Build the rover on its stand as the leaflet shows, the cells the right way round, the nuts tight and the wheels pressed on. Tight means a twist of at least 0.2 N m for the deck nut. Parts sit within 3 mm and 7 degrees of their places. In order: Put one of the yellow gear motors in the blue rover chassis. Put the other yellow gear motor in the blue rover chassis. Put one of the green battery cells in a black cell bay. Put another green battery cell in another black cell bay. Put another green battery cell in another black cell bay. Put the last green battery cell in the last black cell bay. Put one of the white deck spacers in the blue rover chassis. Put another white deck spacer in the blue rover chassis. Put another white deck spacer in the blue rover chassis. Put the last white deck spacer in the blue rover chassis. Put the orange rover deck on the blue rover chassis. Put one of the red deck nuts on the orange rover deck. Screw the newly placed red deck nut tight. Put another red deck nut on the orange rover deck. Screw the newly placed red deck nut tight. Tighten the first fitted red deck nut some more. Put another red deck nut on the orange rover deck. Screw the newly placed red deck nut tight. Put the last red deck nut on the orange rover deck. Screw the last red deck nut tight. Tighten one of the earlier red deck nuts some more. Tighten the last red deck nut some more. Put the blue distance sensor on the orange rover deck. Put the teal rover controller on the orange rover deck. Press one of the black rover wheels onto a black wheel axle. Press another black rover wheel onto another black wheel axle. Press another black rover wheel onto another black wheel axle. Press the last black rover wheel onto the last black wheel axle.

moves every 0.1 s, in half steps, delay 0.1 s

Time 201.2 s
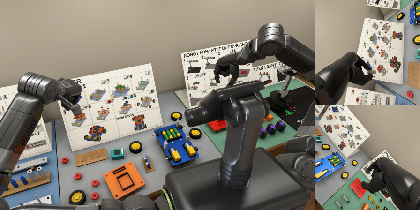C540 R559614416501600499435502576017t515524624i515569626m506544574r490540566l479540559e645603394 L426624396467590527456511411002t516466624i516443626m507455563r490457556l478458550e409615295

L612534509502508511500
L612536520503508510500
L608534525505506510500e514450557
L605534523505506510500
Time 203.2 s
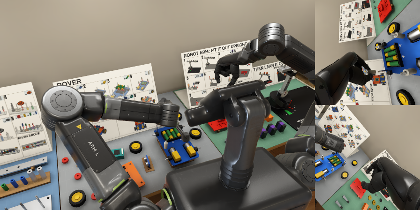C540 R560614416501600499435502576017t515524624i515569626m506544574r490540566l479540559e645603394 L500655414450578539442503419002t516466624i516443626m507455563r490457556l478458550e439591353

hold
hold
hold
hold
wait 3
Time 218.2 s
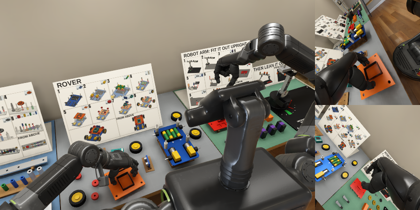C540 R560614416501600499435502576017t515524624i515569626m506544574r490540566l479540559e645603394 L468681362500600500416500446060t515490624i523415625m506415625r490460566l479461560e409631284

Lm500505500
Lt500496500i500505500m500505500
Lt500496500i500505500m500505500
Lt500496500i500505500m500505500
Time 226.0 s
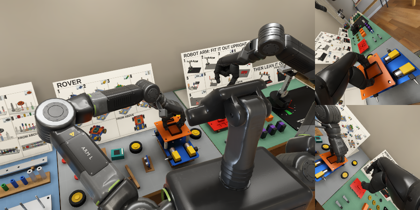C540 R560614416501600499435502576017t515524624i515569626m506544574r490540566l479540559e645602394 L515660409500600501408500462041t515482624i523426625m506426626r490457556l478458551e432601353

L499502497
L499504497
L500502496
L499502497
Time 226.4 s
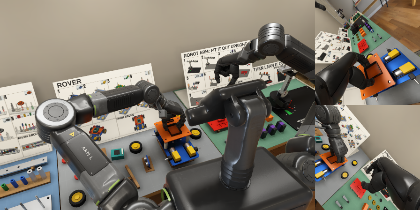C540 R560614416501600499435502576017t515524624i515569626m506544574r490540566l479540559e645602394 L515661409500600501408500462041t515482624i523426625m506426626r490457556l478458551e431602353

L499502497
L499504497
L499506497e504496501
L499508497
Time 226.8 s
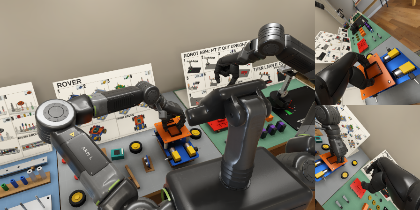C540 R560614416501600499435502576017t515524624i515569626m506544574r490540566l479540559e645602394 L515662409500600501408501462041t515482624i523426625m506426626r490457556l478458551e431602353

L499506497
L501506498
L499504497
L499504497
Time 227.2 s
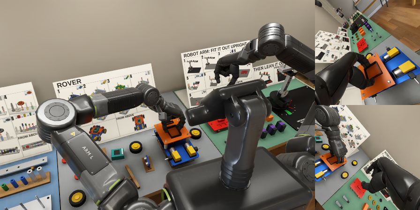C540 R560614416501600499435502576017t515524624i515569626m506544574r490540566l479540559e645602394 L515664409500600501408500462041t515482624i523426625m506426626r490457556l478458551e432602353

L499502497
L499500497
hold
Lt502482497i499508499m499509497
hold
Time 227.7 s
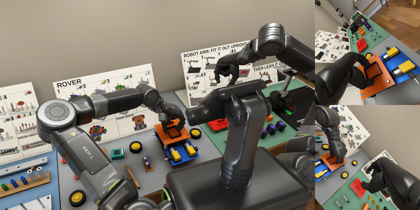C540 R560614416501600499435502576017t515524624i515569626m506544574r490540566l479540559e645602394 L515665408500600501408500462041t515482624i523426625m506426626r490457556l478458551e432602353

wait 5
L499500497t501491499i500504500m500505499
Lt499500500i500501500m500501500
Lt500501500i500499500m500499500
Lt500501500i500498500m500498500
Lt500503500i500497500m500497500
Lt500504500i500496500m500496500
Lt500509500i500490500m500491500r500500503l500500502
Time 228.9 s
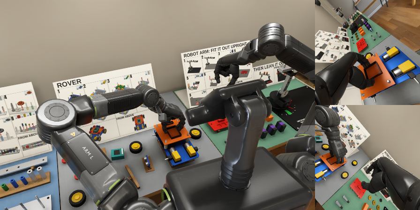C540 R560614416501600499435502576017t515524624i515569626m506544574r490540566l479540559e645602394 L515665408500600501408501462045t515484625i523424626m506424625r490457555l479458551e431602353

Lt500509500i500490500m500491500r500502506l500501503
Li500491500m500492500r500503507l500502506
Lt500501500i500499500m501495500r500502507l500502506
Lt500498500i500502500r500501505
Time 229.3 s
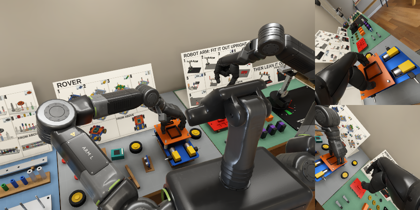C540 R560614416501600499435502576017t515524624i515569626m506544574r490540566l479540559e645602394 L515665408500600501408501462063t515492625i523414626m506415625r490459562l479460555e431603353

Ll500501503
Lt500494500m500502500
Lt500488499i500504500m500507499r500500498l500500499
Lt501482498i500507500m499510499r500500497l501499497
L499498497t501488499
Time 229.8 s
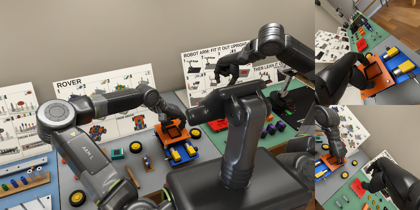C540 R560614416501600499435502576017t515524624i515569626m506544574r490540566l479540559e645602394 L515665408500600501408501462056t515487624i523416626m507416625r490460565l479461559e431603353

R504494501 L499492497t500494499i500506499m500506500r500500497l501499497
R510490506 L500484496t500497500r500500497
R521482512 L494468493t500498500i500502500l500500498
R528478517 L485458488t500499500i500500501m500502500r500499498l500499498
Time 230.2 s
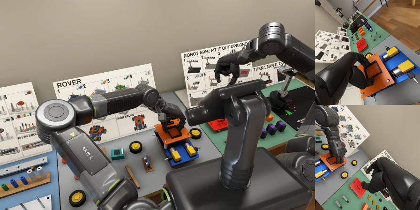C540 R560613417501600499435502576017t515524624i515569626m506544574r490540566l479540559e645602393 L515664408500600501408500462043t515480624i523422625m506422625r490459561l479460555e431602353

R536472523 L466458476t500499500r500499499l499500500
R538470523 L449468465t500501500i500501500m500502500r500499501l500500501e466496450
R536468524500498500500 L427476450t500506501i500501500m500500499r500503504l501502504
R531470520 L420480446t500510500i500496499m500495499r500503504l501502503
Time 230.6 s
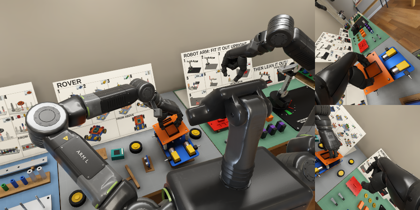C540 R568608422501600499435501576017t515524624i515569626m506544574r490540566l479540559e648603392 L510656405501600501408501461044t515480624i523420626m506421625r490459560l479460554e427601347

R521478512 L443486459i500495499m500495500r500502503l500502503
L475494482m500495500r500500502l500500502
Lr500499501
L500500500r500499501
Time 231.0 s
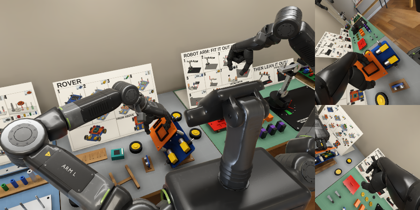C540 R572604425501600499434501575017t515524624i515569626m506544574r490540566l479540559e648604392 L499654398501600501408501461059t515489624i523415625m506415625r490461564l479462558e420603336

R498498499 Lr500499501l500499501
R502494501 L487496491t500494500m500499500
R515484510e505494493 L456494470m500500501e478508457
R530476518 L427494450
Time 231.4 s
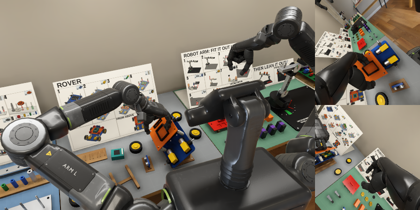C540 R572605425501600498434502575017t515524624i515569626m506544574r490540566l479540559e648604392 L498654398500600501408501462060t515489624i524414625m506413625r490460566l479461559e419604336

R537470521 L411502436t500496500m500501500
R537472521501498498500 L411510436i500501501m500500499
R536470524 L412518438t500497500e470544407
R536468524 L416522440t500499500i500503500m500502500
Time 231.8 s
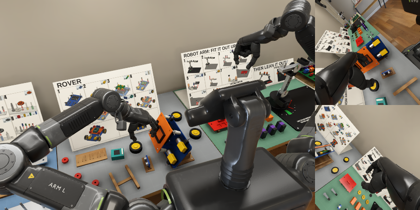C540 R579600430501600498434502575017t515524624i515569626m506544574r490540566l479540559e649603391 L483654387501600501408501461054t516483624i523415625m506413625r490460566l479461560e411610319

R536466524 L414526439t499502500i500501500m500501500
R538468523 L414530439497500501500t499499500i500506500m500506500
R536468523 L418528440m500511500
R536470523 L420526441t500498500m500511500
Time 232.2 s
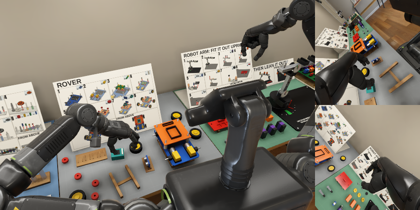C540 R586594435501600498433502574017t515524624i515569626m506544574r490540566l479540559e648601391 L466660376501600501408501461051t515483624i523418625m506415625r490460566l479461560e407620300

R536472523 L422524442i500505500m500505500
R533476519502498501500 L426526448i500502500
R526482516 L437528457t501492499i500505499m500502499r500499499l500500499
R517490511 L453534467t500501500i500501500m500500501r500500501l500501500
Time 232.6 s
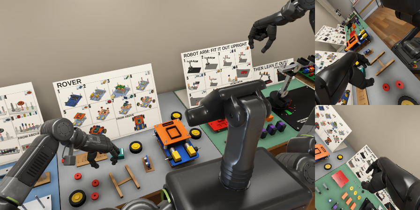C540 R593589439501600499433502574017t515524624i515569626m506544574r490540566l479540559e647600391 L451665365501600501408501461042t515481624i523424626m506424625r490460566l479461560e409629284

L470540478t500495500i500504500m500503500r500500499l500500499e508524473
Re499496497 L479546488t500504501i500500501m500500501r500500501l500500501
L486546492m500501500
L488538493t500503500i500499500
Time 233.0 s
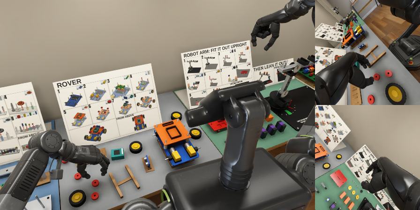C540 R595588441501600499433501574017t515524624i515569626m506544574r490540566l479540559e646600391 L443673360500600500408500462036t515477624i523427626m506426625r490460565l479461559e410634278

L492530493
R503498499 L493518495
hold
hold
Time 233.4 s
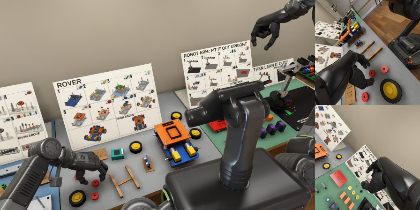C540 R595588441501600499433501574017t515524624i515569626m506544574r490540566l479540559e646599391 L441680359500600500408500462039t515480624i523426626m506426625r490460566l479461560e411635276

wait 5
L502500501
L504500501
hold
hold
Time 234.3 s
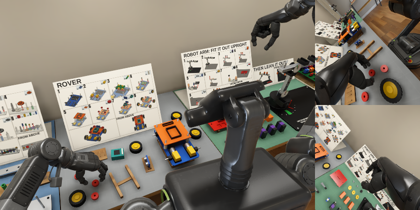C540 R595588441501600499433501574017t515524624i515569626m506544574r490540566l479540559e646599391 L441680359500600500408500461039t515480624i523426626m506426625r490460566l479461560e411635276

L501498498
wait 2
L501500498
L503506499
L502512501
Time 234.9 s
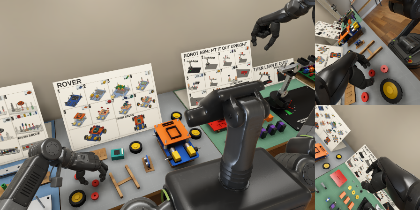C540 R595588441501600499433501574017t515524624i515569626m506544574r490540566l479540559e646599391 L441680359500600500408500462039t515480624i523426626m506426625r490460566l479461560e411635276

L504516501
L501516503
L502514501
L502512501
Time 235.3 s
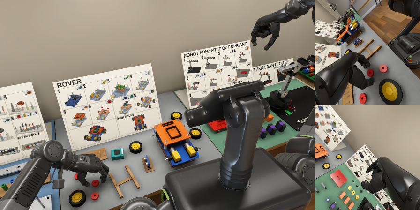C540 R595588441501600499433501574017t515524624i515569626m506544574r490540566l479540559e646599391 L442683359500600500408500462039t515480624i523426626m506426625r490460566l479461560e411635277

L502508501
L502504501
hold
L501500498
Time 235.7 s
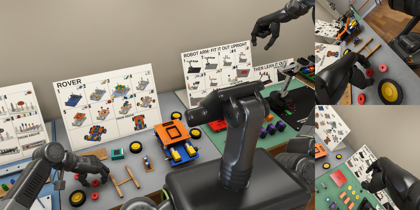C540 R595588441501600499433501574017t515524624i515569626m506544574r490540566l479540559e646599391 L442685359500600500408500461039t515480624i523426626m506426625r490460566l479461560e411635277

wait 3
Lt500496500i500505500m500505500
Lt500495500
Li500506500m500505500
Lt500496500i500506500m500505500
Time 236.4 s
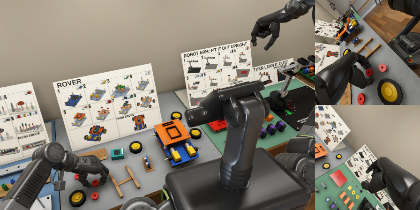C540 R595588441501600499433501574017t515524624i515569626m506544574r490540566l479540559e646599391 L442685359500600500408500462031t515477624i523430626m506430625r490460566l479461560e411635277

Lt500496500i500506500m500505500
Li500506500m500505500
Lt500496500i500506500m500505500
Lt500496500i500506500m500505500
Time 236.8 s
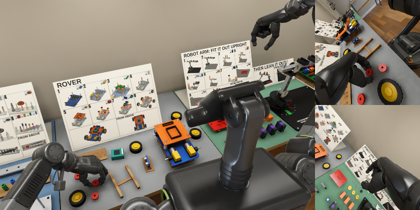C540 R595588441501600499433501574017t515524624i515569626m506544574r490540566l479540559e646599391 L442685359500600500408500462022t515473624i524437626m506436625r490460566l479461560e411635277

Lt500501500i500501500m500503500
Lt500496499i500503499m500502499r500500499l500500499
Lt500491498i499504498m500503498r500500497l500500497
Lt501486497i499506498m500504498
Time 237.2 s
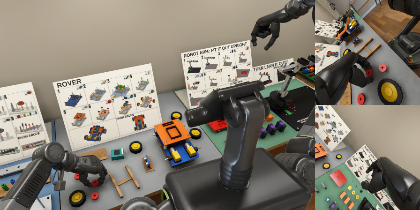C540 R595588441501600499433501574017t515524624i515569626m506544574r490540566l479540559e646599391 L442685359500600500408500462020t515473625i524439626m506438626r490460566l479461559e411635277

Lm500504498r500500497l501500497
Lt501487497i499507498m500506498r500500497l501499497
L500496500r500500497
L500492500r500500497l500500498
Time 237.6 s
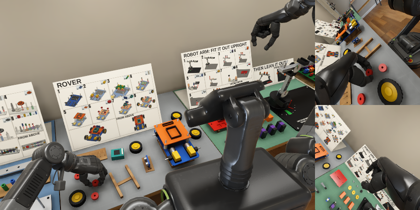C540 R595588441501600499433501574017t515524624i515569626m506544574r490540566l479540559e646599391 L442685359500600500408500462018t515471625i524439626m506438625r490460562l479460555e411635277

L502482501r500500497l500500498
L503472503
L509458505500494500500r500499497l500499498
L512446507500488500500
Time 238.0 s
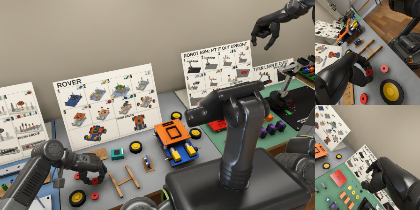C540 R595588441501600499433501574017t515524624i515569626m506544574r490540566l479540559e646599391 L442682360500600500408500462018t515472625i524440626m506438625r490460559l479460553e411634277

L520438510501482498500
L522438515501480498500r499499499l500499499
L530446518500476500500
L533454519500468500500
